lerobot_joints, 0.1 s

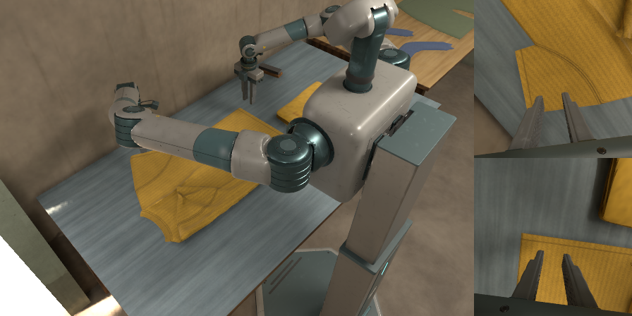R joints 81 41 -99 89 -98 75 -38, 650 -271 107, 1 0 -100, -100 3 -1, 32. L joints 87 23 -112 58 100 -69 -86, 764 230 116, 1 0 -100, -87 50 0, 32. Torso joints 805. Base. Camera -263 748 1185, 48 -49 -73, -74 -68 -3
{"right_j1.pos": 80.8, "right_j2.pos": 41.1, "right_j3.pos": -99.0, "right_j4.pos": 89.4, "right_j5.pos": -97.5, "right_j6.pos": 74.6, "right_j7.pos": -38.5, "right_grip.pos": 25, "left_j1.pos": 87.5, "left_j2.pos": 23.0, "left_j3.pos": -111.7, "left_j4.pos": 58.3, "left_j5.pos": 99.9, "left_j6.pos": -69.1, "left_j7.pos": -85.8, "left_grip.pos": 25, "t1.pos": 805.3, "forward.pos": 0.0, "left.pos": 0.0, "turn_left.pos": 0.0}

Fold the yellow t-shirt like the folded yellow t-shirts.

{"right_j1.pos": 80.7, "right_j2.pos": 40.9, "right_j3.pos": -99.0, "right_j4.pos": 89.0, "right_j5.pos": -97.4, "right_j6.pos": 74.6, "right_j7.pos": -38.7, "right_grip.pos": 25, "left_j1.pos": 87.3, "left_j2.pos": 22.8, "left_j3.pos": -111.7, "left_j4.pos": 57.5, "left_j5.pos": 100.0, "left_j6.pos": -69.2, "left_j7.pos": -86.3, "left_grip.pos": 25, "t1.pos": 805.3, "forward.pos": 4.2, "left.pos": 0.0, "turn_left.pos": 0.0}
